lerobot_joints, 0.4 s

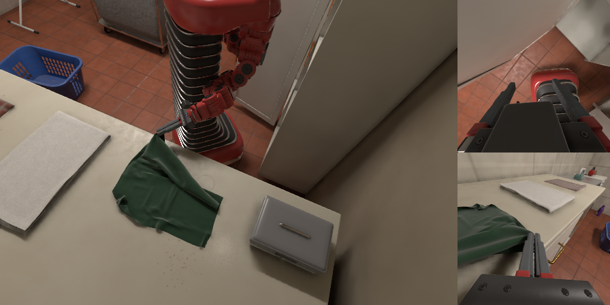R joints 123 9 27 32 0 -39 -127, -397 -438 959, -91 4 -41, 5 100 -1, 2. L joints -6 5 -33 36 -88 -39 -50, 407 169 697, 0 0 -100, 0 -100 0, 80. Torso joints 564. Camera -451 -1032 1750, 29 45 -84, 92 -38 12
{"right_j1.pos": 122.7, "right_j2.pos": 9.1, "right_j3.pos": 27.0, "right_j4.pos": 32.3, "right_j5.pos": 0.3, "right_j6.pos": -38.9, "right_j7.pos": -127.4, "right_grip.pos": 2, "left_j1.pos": -6.4, "left_j2.pos": 4.5, "left_j3.pos": -33.3, "left_j4.pos": 36.0, "left_j5.pos": -87.8, "left_j6.pos": -38.9, "left_j7.pos": -49.8, "left_grip.pos": 100, "t1.pos": 564.5}

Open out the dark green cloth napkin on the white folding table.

{"right_j1.pos": 132.5, "right_j2.pos": 7.2, "right_j3.pos": 24.6, "right_j4.pos": 34.2, "right_j5.pos": 2.6, "right_j6.pos": -38.9, "right_j7.pos": -127.4, "right_grip.pos": 4, "left_j1.pos": -6.3, "left_j2.pos": 4.5, "left_j3.pos": -33.3, "left_j4.pos": 36.0, "left_j5.pos": -87.7, "left_j6.pos": -38.9, "left_j7.pos": -49.8, "left_grip.pos": 100, "t1.pos": 564.5}
